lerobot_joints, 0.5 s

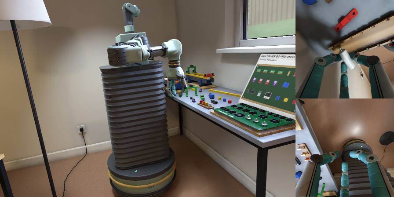R joints 101 125 -103 136 -129 109 14, 140 -490 837, 1 7 -100, -78 62 3, 30, tips 0 -23 147, 20 12 147, -20 12 147. L joints 80 95 -91 105 -129 97 -105, 314 593 822, 0 13 -99, 4 -99 -13, 19, tips 0 22 147, 12 -9 145, -12 -9 144. Torso joints 286. Base. Camera -253 -1479 1093, 23 94 -24, 96 -26 -10
{"right_j1.pos": 100.7, "right_j2.pos": 125.2, "right_j3.pos": -102.9, "right_j4.pos": 135.8, "right_j5.pos": -128.7, "right_j6.pos": 109.5, "right_j7.pos": 14.5, "right_grip.pos": 21, "right_thumb_x.pos": 0.0, "right_thumb_y.pos": -22.6, "right_thumb_z.pos": 146.8, "right_index_x.pos": 19.7, "right_index_y.pos": 11.7, "right_index_z.pos": 146.6, "right_middle_x.pos": -19.8, "right_middle_y.pos": 11.9, "right_middle_z.pos": 146.5, "left_j1.pos": 79.9, "left_j2.pos": 94.7, "left_j3.pos": -90.9, "left_j4.pos": 105.5, "left_j5.pos": -129.4, "left_j6.pos": 97.1, "left_j7.pos": -104.9, "left_grip.pos": 13, "left_thumb_x.pos": 0.0, "left_thumb_y.pos": 22.4, "left_thumb_z.pos": 146.6, "left_index_x.pos": 12.1, "left_index_y.pos": -8.8, "left_index_z.pos": 144.6, "left_middle_x.pos": -11.7, "left_middle_y.pos": -9.0, "left_middle_z.pos": 144.4, "t1.pos": 285.8, "forward.pos": 0.0, "left.pos": 0.0, "turn_left.pos": 0.0}

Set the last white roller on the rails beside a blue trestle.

{"right_j1.pos": 100.7, "right_j2.pos": 125.2, "right_j3.pos": -102.9, "right_j4.pos": 135.7, "right_j5.pos": -128.7, "right_j6.pos": 109.5, "right_j7.pos": 14.4, "right_grip.pos": 21, "right_thumb_x.pos": 0.0, "right_thumb_y.pos": -22.6, "right_thumb_z.pos": 146.8, "right_index_x.pos": 19.4, "right_index_y.pos": 11.7, "right_index_z.pos": 146.2, "right_middle_x.pos": -19.9, "right_middle_y.pos": 11.9, "right_middle_z.pos": 146.6, "left_j1.pos": 81.2, "left_j2.pos": 85.7, "left_j3.pos": -83.9, "left_j4.pos": 127.0, "left_j5.pos": -135.7, "left_j6.pos": 115.4, "left_j7.pos": -85.0, "left_grip.pos": 11, "left_thumb_x.pos": 0.0, "left_thumb_y.pos": 17.3, "left_thumb_z.pos": 144.5, "left_index_x.pos": 14.4, "left_index_y.pos": -5.7, "left_index_z.pos": 144.9, "left_middle_x.pos": -13.6, "left_middle_y.pos": -5.4, "left_middle_z.pos": 144.4, "t1.pos": 285.9, "forward.pos": -0.1, "left.pos": -0.1, "turn_left.pos": 0.0}
